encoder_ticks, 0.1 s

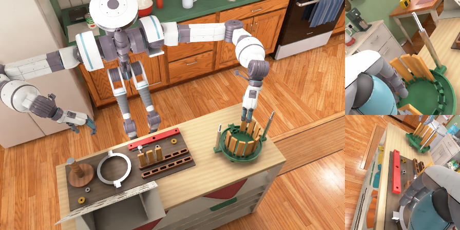R joints 69 92 -32 128 117 -64 -36, 490 -336 204, 0 0 -100, 35 94 0, 60, tips 21 18 153, 30 98 155, 6 98 154. L joints 105 77 -67 97 98 -62 -15, 728 474 197, 2 -2 -100, -84 55 -3, 25, tips 21 -35 153, 29 -81 155, 5 -81 155. Torso joints 421. Base. Camera 1389 -124 1252, -60 18 -78, 36 93 -6
2834,3099,1678,3510,3382,1318,1641,60,21,18,153,30,98,155,6,98,154,3243,2923,1282,3154,3160,1338,1874,25,21,-35,153,29,-81,155,5,-81,155,421,0,0,2048

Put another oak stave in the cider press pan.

2834,3099,1678,3509,3382,1319,1640,60,22,18,153,30,98,155,6,99,154,3263,2922,1293,3198,3119,1312,1968,26,21,-35,153,29,-82,155,5,-81,155,421,0,0,2048
